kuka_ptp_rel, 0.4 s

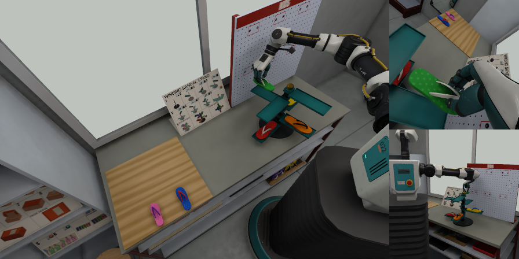R joints 4 83 76 116 -78 -66, 367 -576 312, -3 2 -100, 65 76 -1, 11, tips 14 30 124, 24 59 125, 6 54 125, -10 43 56, -22 42 51. Torso joints 460. Base. Camera 418 333 1025, 25 -56 -79, -96 -26 -12

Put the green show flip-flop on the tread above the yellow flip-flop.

PTP_REL {A1 1.94, A2 -7.54, A3 -7.85, A4 -4.70, A5 -6.31, A6 -12.33}
GRIP(0.0)
